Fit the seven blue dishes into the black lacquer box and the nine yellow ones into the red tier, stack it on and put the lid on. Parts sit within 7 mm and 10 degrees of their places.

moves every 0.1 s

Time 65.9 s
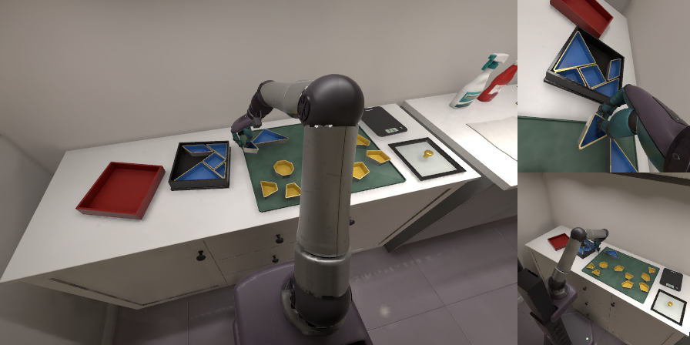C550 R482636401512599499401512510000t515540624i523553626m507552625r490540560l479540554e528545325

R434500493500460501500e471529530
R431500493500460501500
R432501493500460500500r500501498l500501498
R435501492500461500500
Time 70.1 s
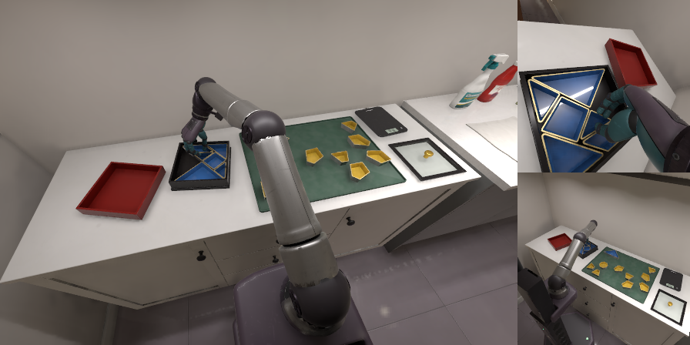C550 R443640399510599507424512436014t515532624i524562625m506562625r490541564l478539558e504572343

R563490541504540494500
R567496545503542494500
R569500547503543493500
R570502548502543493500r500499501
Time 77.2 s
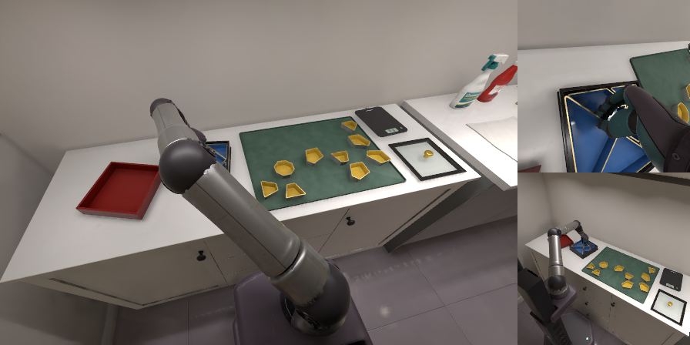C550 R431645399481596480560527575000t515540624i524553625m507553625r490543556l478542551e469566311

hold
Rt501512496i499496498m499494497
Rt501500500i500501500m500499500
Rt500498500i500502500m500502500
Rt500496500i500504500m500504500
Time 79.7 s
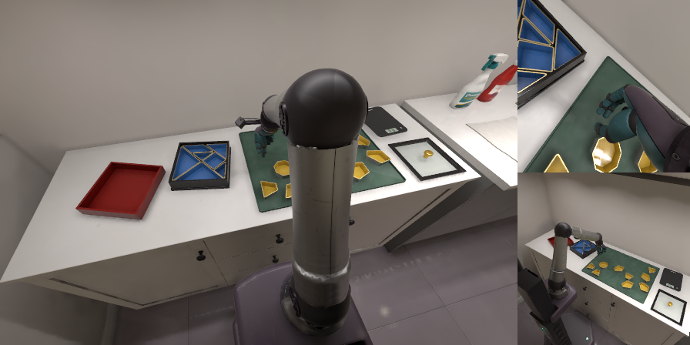C550 R506638392505597477470523592014t515532624i524561625m506562625r490540566l479539559e521534305

R583500488502468500500
R583501489501467500500
R584501491501467501500
R585502490501467501500e540509512
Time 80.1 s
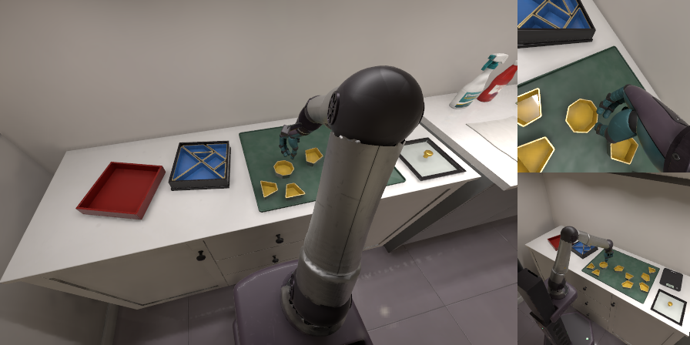C550 R532638390513597482439522576014t515532624i524561625m506562625r490540566l479539559e536534306

R586502489502468501500e540512514
R587502491502468501500e541516517
R587503492501468501500
R586504491501468501500
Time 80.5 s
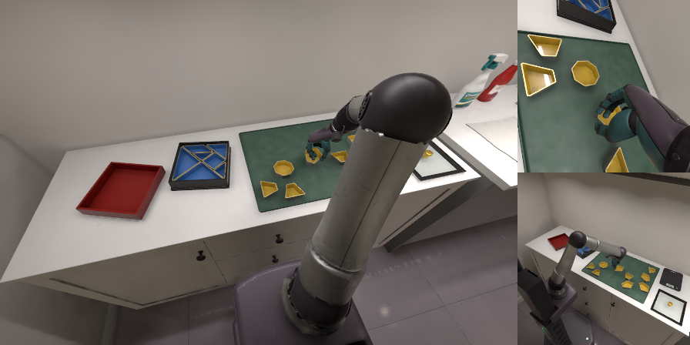C550 R559639388517598489417520551014t515532624i524561625m506562625r490540566l479539559e549538311

R581506489501470501500
R572507487501473501500
R559508488500478501500
R545507491500483501500
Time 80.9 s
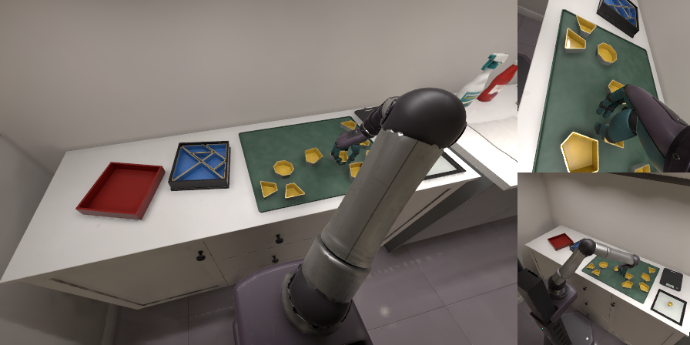C550 R583641385518598495405519524014t515532624i524561625m506562625r490540566l479539559e562546316

R531505495500489500500
R517503497
R507501498500497500500
hold
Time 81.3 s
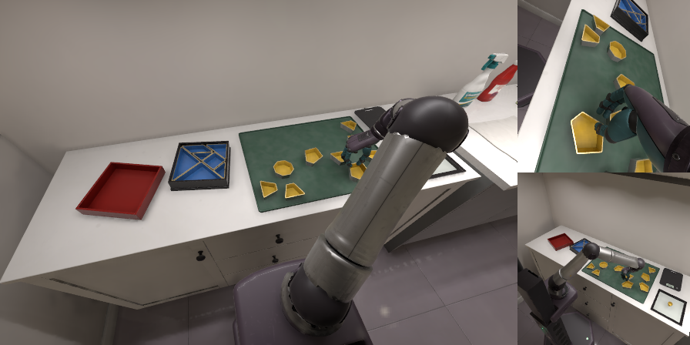C550 R591643384518598497403518514014t515532624i524561625m506562625r490540566l479539559e566550318

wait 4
R499499499
hold
hold
R498506498500500499500
R497514497
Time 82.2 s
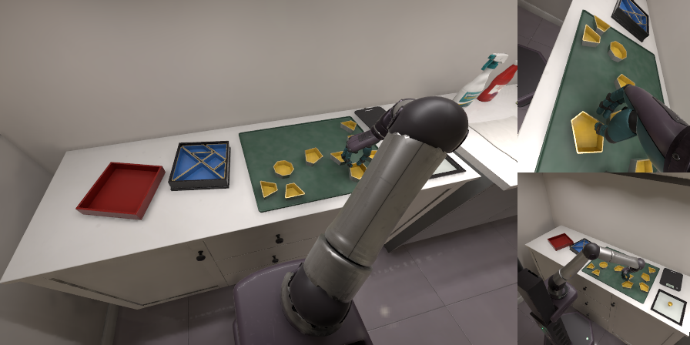C550 R591643384518598497403518514014t515532624i524561625m506562625r490540566l479539559e566550318

R498521497501500499500
R499523498
R500521499
R500518499
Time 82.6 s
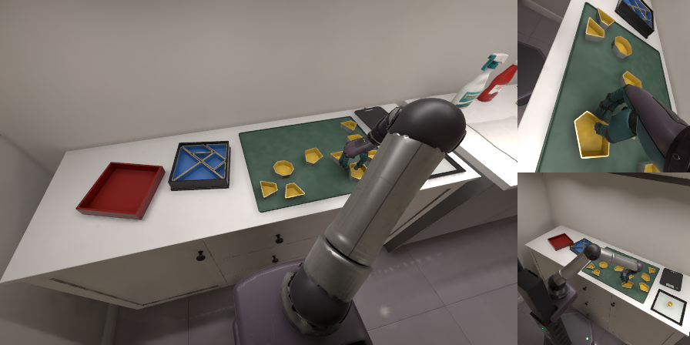C550 R590650384519598497403519514014t515532624i524561625m506562625r490540566l479539559e568552319

R500512499
hold
hold
hold
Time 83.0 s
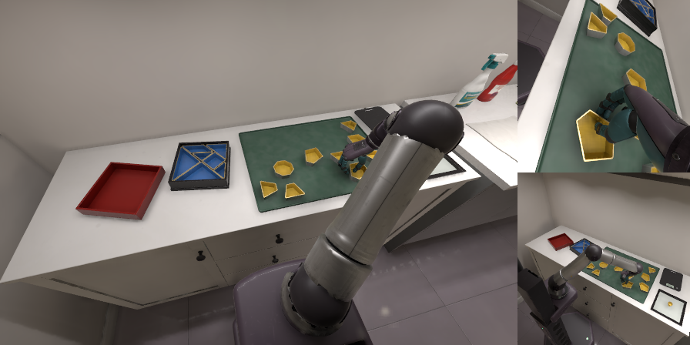C550 R591653384519598497403519514014t515532624i524561625m506562625r490540566l479539559e568553320

hold
R499499499t500504500i500495500m500495500
hold
Rt500504500i500495500m500495500
Rt500504500i500494500m500495500
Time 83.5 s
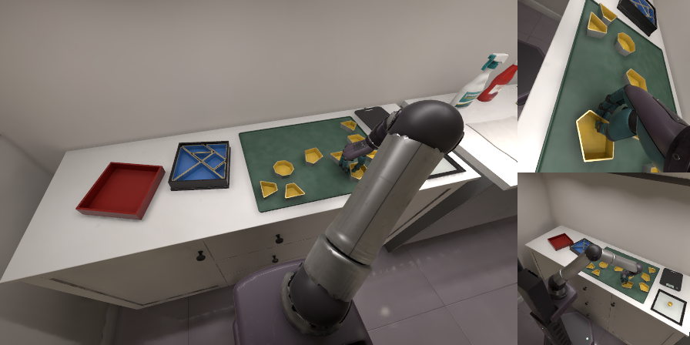C550 R590653384519598497403519514006t515536624i524557625m506557625r490540566l479539559e568553320

Rt500504500i500495500m500495500
Rt500504500i500495500m500495500
R500498499t500501499i499498499m500499499
R500489498t501509497i498495498m500496498r500501499l500501499
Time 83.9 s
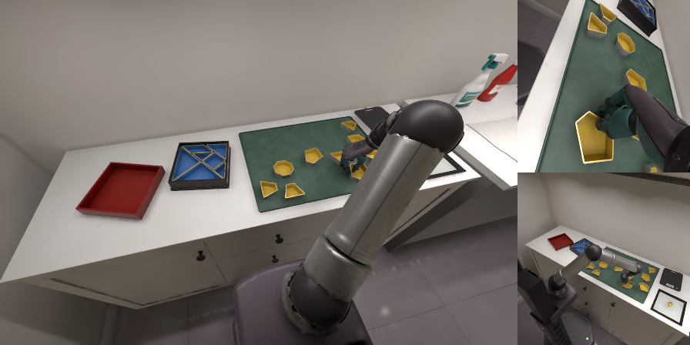C550 R590653384519598497403519514001t515537625i524553626m506553626r490540566l479539559e568553320

R499477498500501500500t502518493i497492496m499493495r500500497l500500498
R491460498500505500500t503523490i497489495m499490494l501500497
R478450497500510500500t503522491r500500497l501500497
R456455493500516500500m499491496r500500497
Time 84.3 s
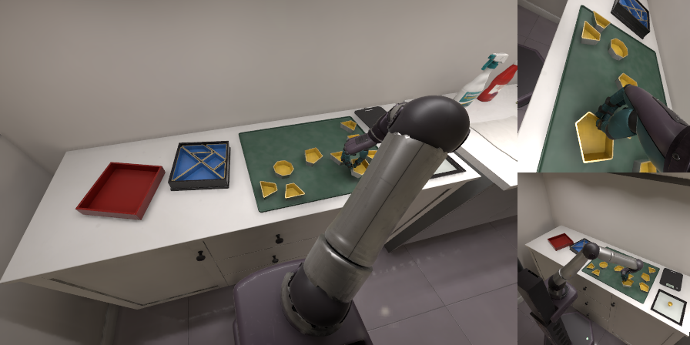C550 R588643383519598497403519518000t515539624i523552625m506552624r490540563l479539557e565548317

R436467489500520500500r500500497l501500498
R420483486500522500500i498490496r500500497l500500498
R413493484500523500500
R410499484500523500500r500501497l500500498
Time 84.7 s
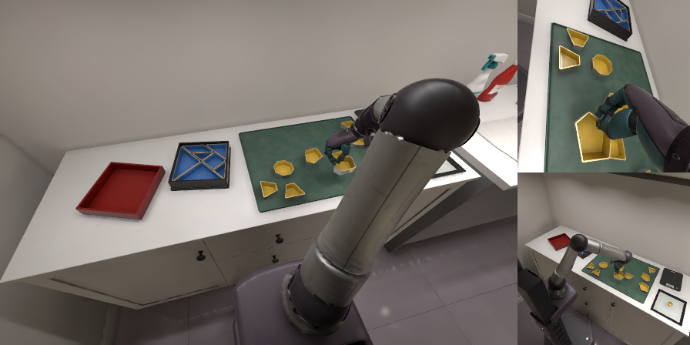C550 R566635380518598492410519539000t515539624i523552625m505552625r490540560l479539554e552537306

R411500485500524500500
R412500486500524500500
R414500486500524500500t502522491r500501498l500501499
R414500484500523500500
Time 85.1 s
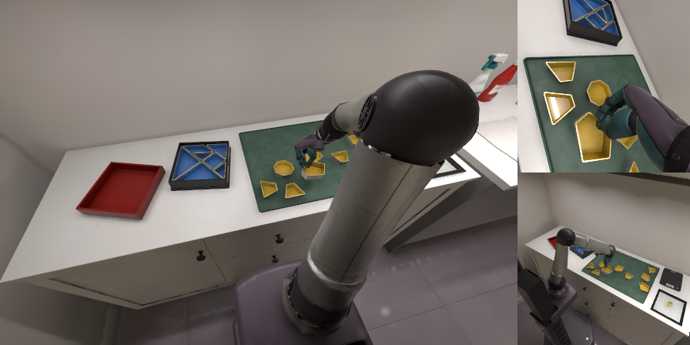C550 R538636375515598488423520561000t515539624i524552625m505552625r490541557l479539552e539530296

R413500483501523500500
R413500484501523500500
R413499485501524501500r499502499l500501499
R415499487501524501500
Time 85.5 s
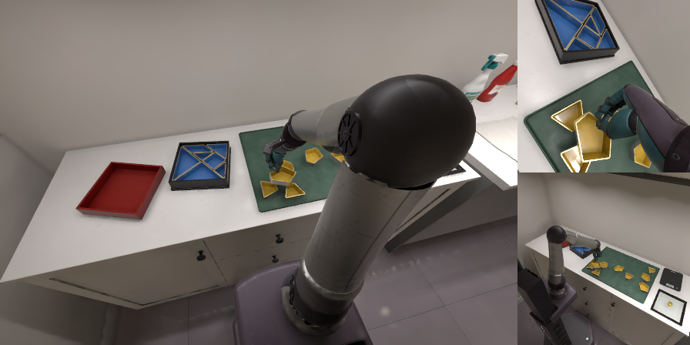C550 R511636370513598484441520579000t515539624i524552625m505552625r490542556l478540552e531528288

R416498487501523501500
R416498487501523501500
R416499487501523501500
R415500486500523501500
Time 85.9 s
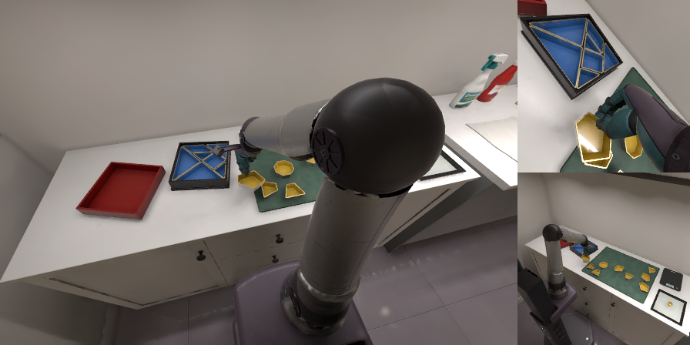C550 R484636366508598482463520591000t515539624i524552625m505552625r490543556l478541551e524528287

R414501485500524501500
R413500484501524501500
R413499483501524500500
R413498483501524500500t501522491l500501500
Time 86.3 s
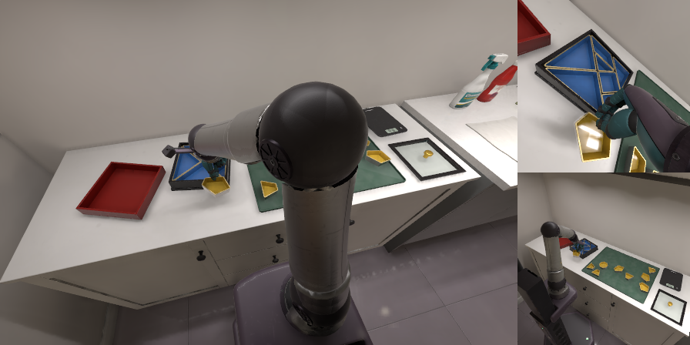C550 R457637361503598481486520597000t515539624i524552625m505552625r490543556l478541551e511531290

R413498484501525500500e440522505
R412499485501524501500e436528504
R412500486501524501500
R412500484500524501500
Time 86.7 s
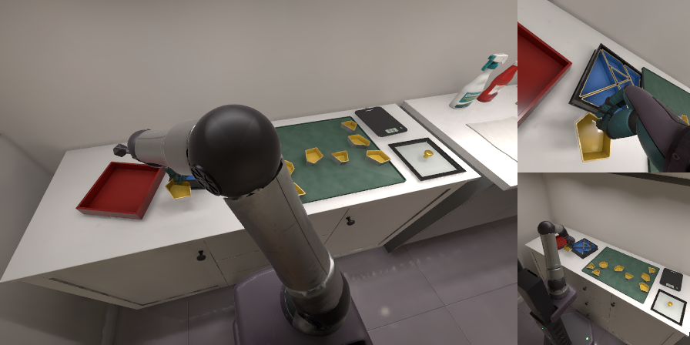C550 R428636357498598481513519597000t515539624i524552625m505552625r489543556l478542551e491538292

R414501482500523500500
R421501482500522500500
R431501484500519500500
R446500488500515501500
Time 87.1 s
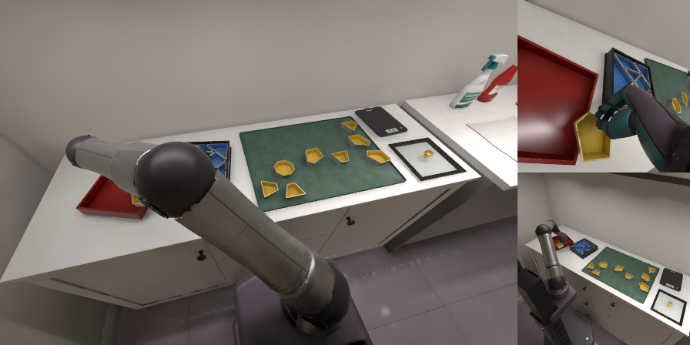C550 R402637352494598482536519591000t515539624i524552625m505552625r489543556l478542551e472553293

R459500492500511501500
R475499495500507501500
R487499497500504501500
hold
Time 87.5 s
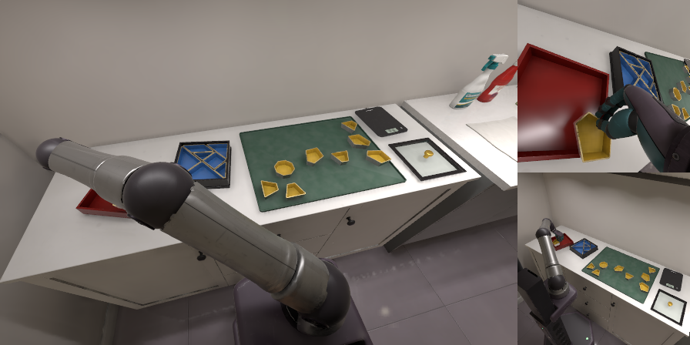C550 R392637350492598483545519587000t515539624i524552625m505552625r489543556l478542551e464562294

hold
hold
hold
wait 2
R503499500
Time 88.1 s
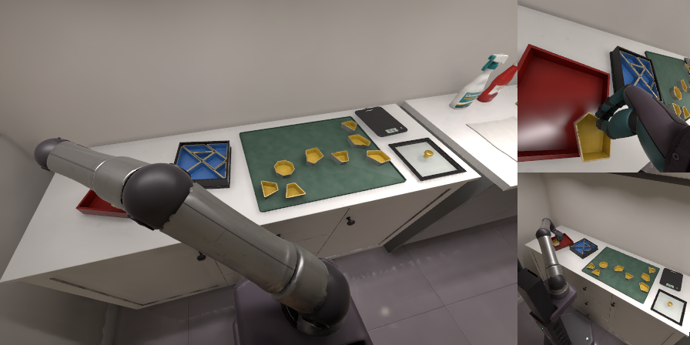C550 R391637350491598483546519587000t515539624i524552625m505552625r489543556l478542551e464563294

hold
hold
Rt500522490
hold
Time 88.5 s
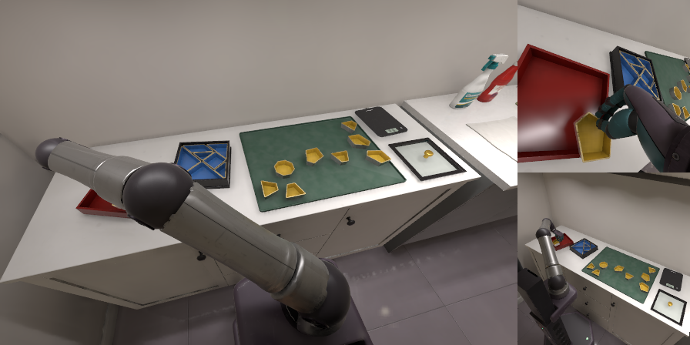C550 R391637350491598483546519587000t514539624i524552625m505552625r489543556l478542551e464562294

hold
R502506502494501497500
R503514504488502495500
R503522505487502494500
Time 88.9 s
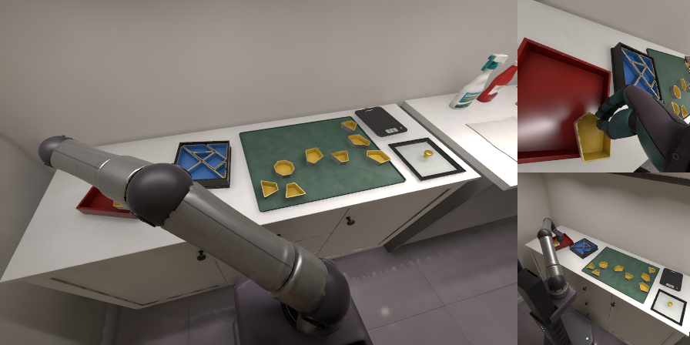C550 R392639351494597477547523585000t514539624i524552625m505552625r489543556l478542551e462565296

R503525505
R502523502495500498500
R502520500
R502517500
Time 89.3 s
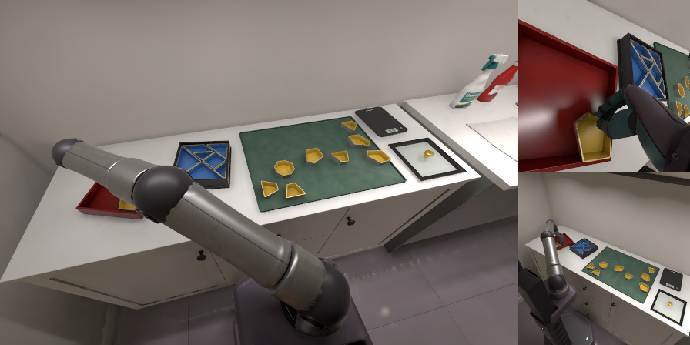C550 R392647351497596471548527583000t514539624i524552625m505552625r489543556l478542551e460572301

R502514500
R502509500
hold
hold
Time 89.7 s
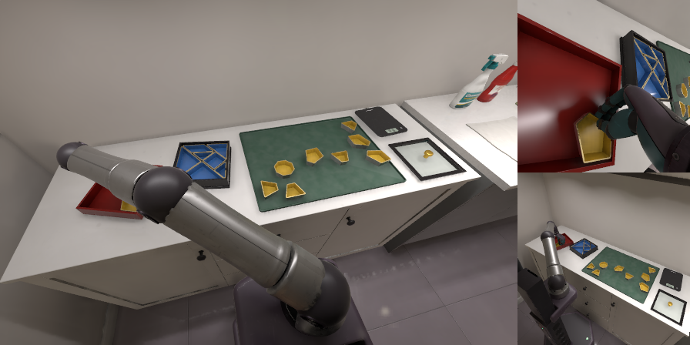C550 R392650351497596471548527583000t514539624i524551625m505552625r489543556l478542551e459573301

hold
R501492499
R501482499
R501470499
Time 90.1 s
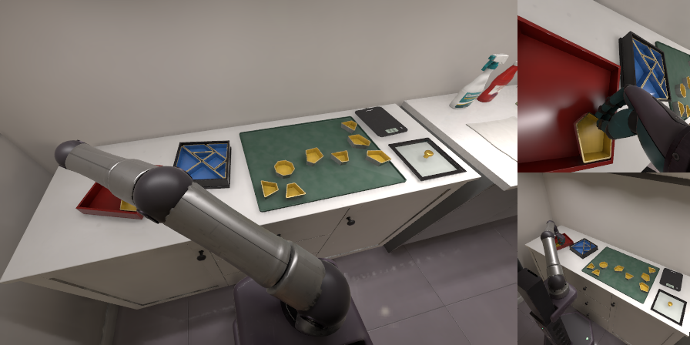C550 R392647351497596471548527583000t514539624i524552625m505552625r489543556l478542551e460573301

R502463500
R502470500
hold
hold
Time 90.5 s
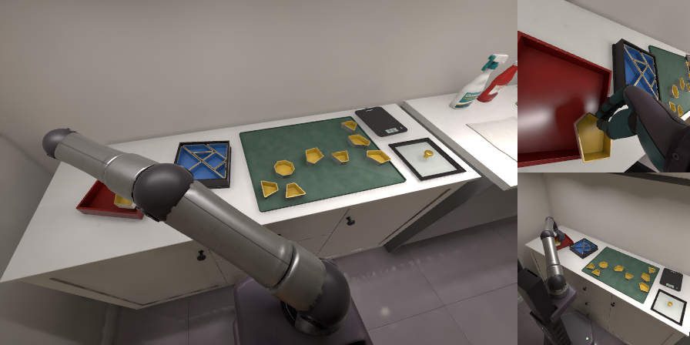C550 R392639352497596471548527583000t514539624i524552625m505552625r489543556l478542551e461571301

hold
hold
hold
R502509497501501500500
R502518496501502499500
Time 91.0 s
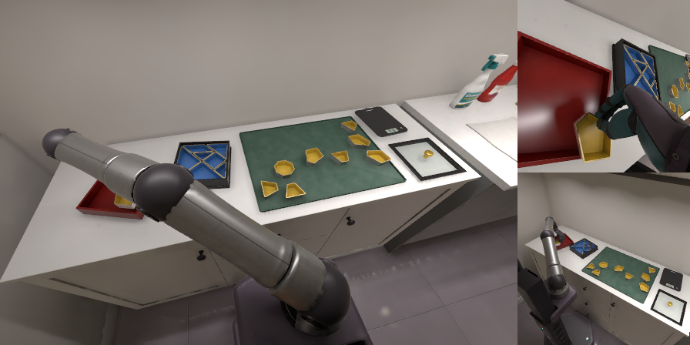C550 R392640351497596471549527583000t514539624i524552625m505552625r489543556l478542551e461571301

R502524495501503499500
R501524497501502499500
R501520498
R502516498
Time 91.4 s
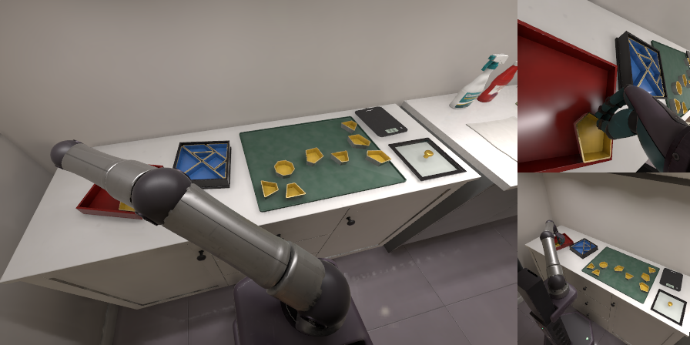C550 R392647351498596472551525582000t514539624i524552625m505552625r489543556l478542551e459573300

R502510499
R502505499
hold
hold
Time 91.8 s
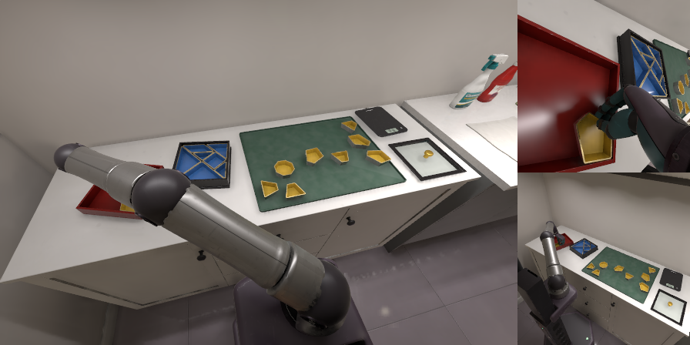C550 R392649351497596472551525582000t514539624i524552625m505552625r489543556l478542551e459573300

R502503499
R501505499
R501505499
hold
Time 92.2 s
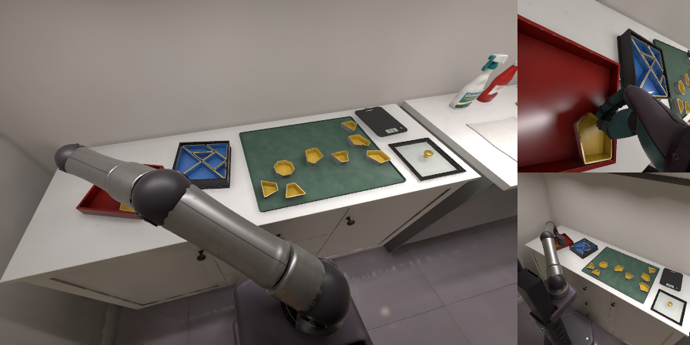C550 R392650351497596472551525582000t514539624i523551625m505552625r489543556l478542551e459574300

R501504499
hold
hold
R501499499
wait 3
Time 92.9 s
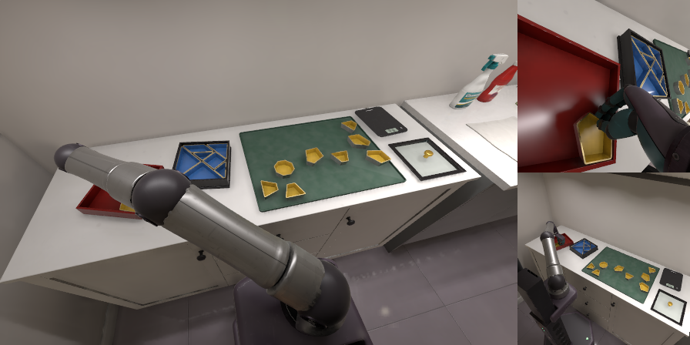C550 R392650351497596472551525582000t514539624i523551625m505552625r489543556l478542551e459574300

R501499499
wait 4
Rt502522490
hold
hold
Rt502518493i498492497m500493496
Rt501507498i499497499m500497499
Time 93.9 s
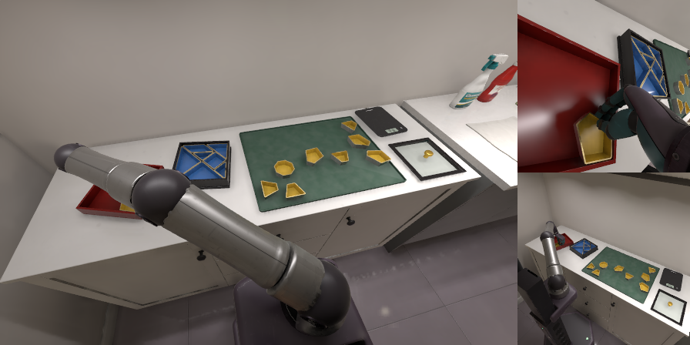C550 R392650351497596472551525582000t514539624i524551625m505552625r489543556l478542551e459574300

Rt500499500i500501500m500501500
Rt500497500i500503500m500503500
Rt500496500i500505500m500505500
Rt500494500i500509500m500508500r500499502l500500502
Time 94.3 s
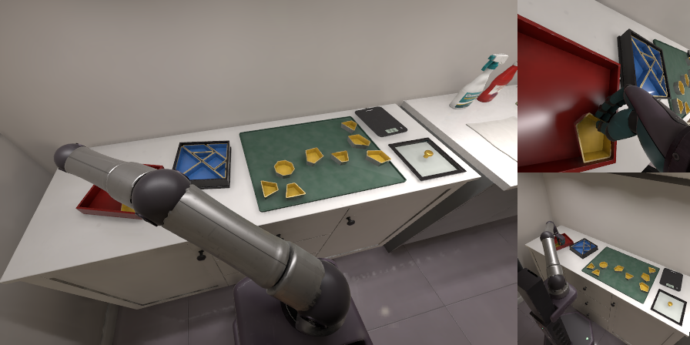C550 R392650351498596472551525582004t514536624i523554625m505555625r489543556l478542551e459574300

Rt501495500r500498506l501498505
Rt501498500m501504500r500498504l501497505
Rr500499507l501498505
Rr500499505l500500503
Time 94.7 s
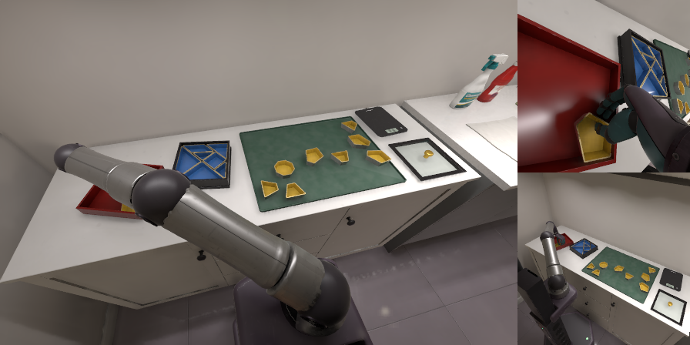C550 R392650351498596472551525582014t515532624i524562625m506561625r490541561l478539556e459574300

Rl501500502
Rm501501500l501500502
Rr500500501
hold
Rm499500500
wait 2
R502497499m500499500
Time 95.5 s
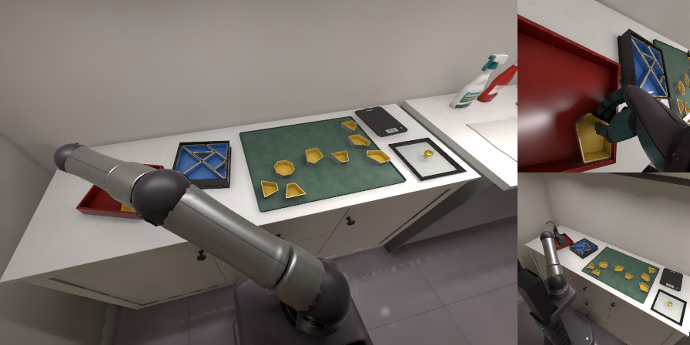C550 R392650351497596472551525582015t515532624i524562625m506562625r490540566l479539559e459574300

R503488499500498500500
R507476499500495500500
R521468503501487501500
R540466508501479501500
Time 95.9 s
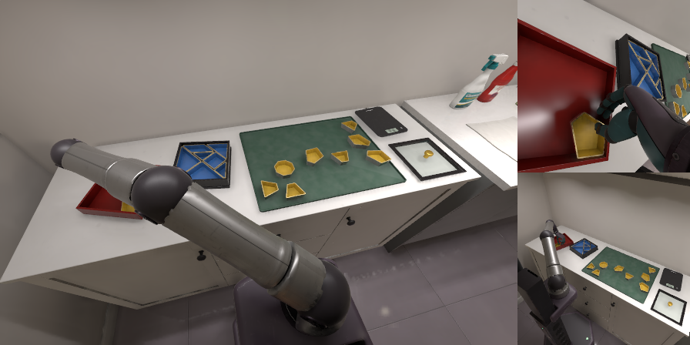C550 R394644351499596472546525585014t515532624i524562625m506561625r490540566l479539559e461569299

R560474514502472501500
R573485517502468501500
R581495519502466501500
R585500519502465501500
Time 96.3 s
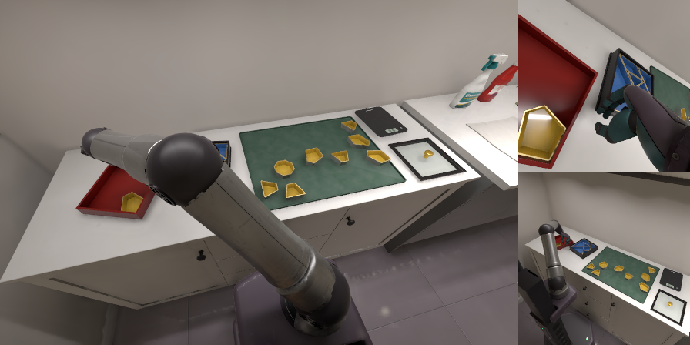C550 R414638357506596474516524596014t515532624i524562625m506561625r490540566l479539559e478549297

R587502518502464501500
R589502518502464502500
R589500518501464502500
R590498520501465502500
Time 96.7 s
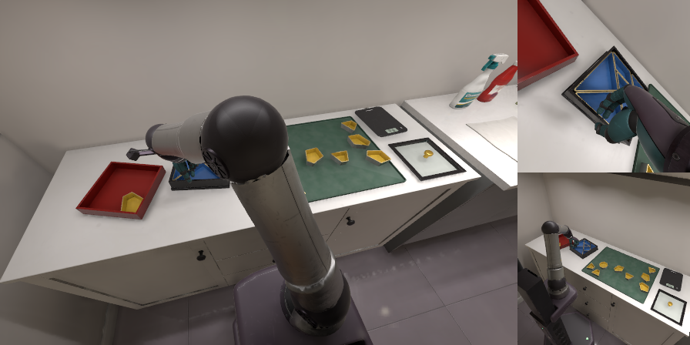C550 R442639364513597480478523595014t515532624i524562625m506561625r490540566l479539559e499536297

R587497519501466502500
R585498518502468502500
R581499517502469502500
R578500517501469502500
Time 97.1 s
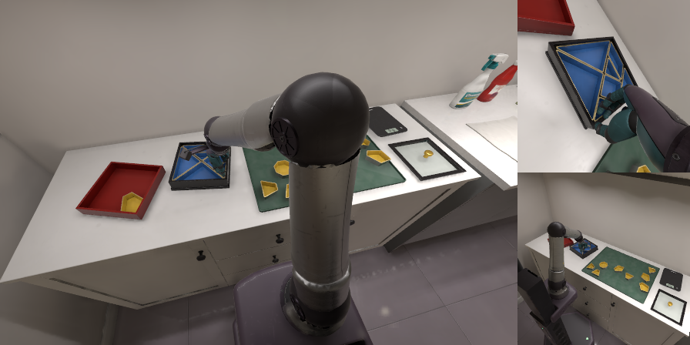C550 R468639370517597486445521581014t515532624i524562625m506561625r490540566l479539559e518531297

R577500517501469502500
R579501518500468502500
R582501518500467502500
R585502517500466502500
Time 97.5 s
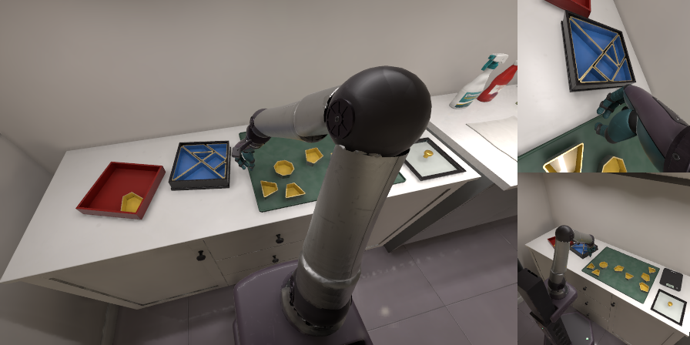C550 R492639376520598492421520558014t515532624i524562625m506561625r490540566l479539559e534531301

R586501515500465503500
R586500516500465503500
R585500518499464503500
R587501519499464502500
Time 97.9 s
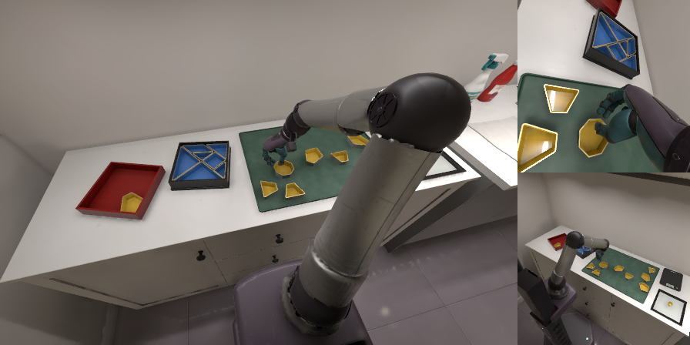C550 R518640382518598499405518524014t515532624i524562625m506561625r490540566l479539559e550536307

R589503518499464501500
R591503517498465501500
R591502518498465501500
R589503520498465501500
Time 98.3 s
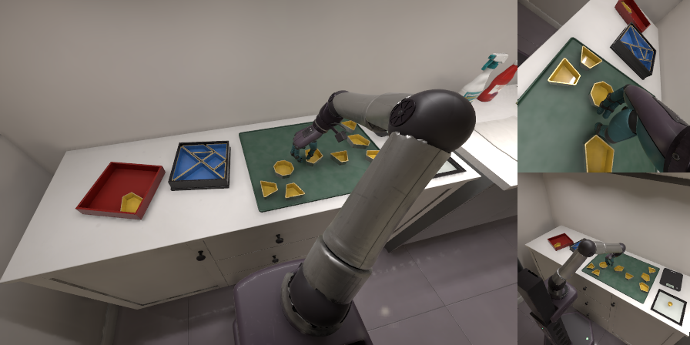C550 R546640389516599505402516485014t515532624i524562625m506561625r490540566l479539559e564546315

R585506521498466500500
R578509520498469500500
R568510517498472499500
R553508513498478499500
